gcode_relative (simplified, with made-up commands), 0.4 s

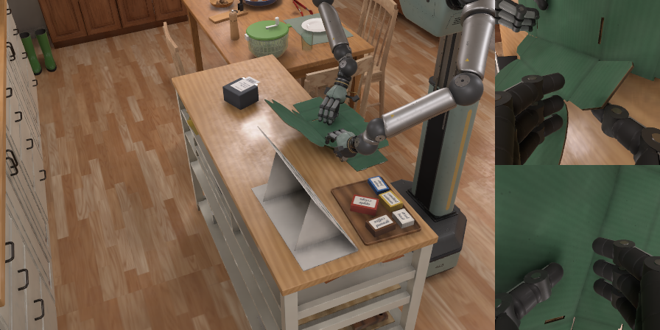R 465 -40 33, 58 40 -71, 59 39 71, 28, tips 0 -23 144, 23 23 147, 0 23 147, -23 23 147. L 542 163 66, 4 -81 -58, -3 58 -82, 25, tips 0 22 144, 23 -21 146, 0 -21 146, -23 -21 146. Base. Camera 1318 1541 1259, -23 -74 -63, -93 35 -7

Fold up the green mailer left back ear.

T1 G91 G1 X-0.3 Y0.3 Z0.2 A0.0 B0.0 C0.0 S46.4
T2 G91 G1 X-29.2 Y-40.0 Z29.9 A0.0 B0.0 C0.0 S31.6
T2 M100 (thumb) 0.0 2.2 1.7
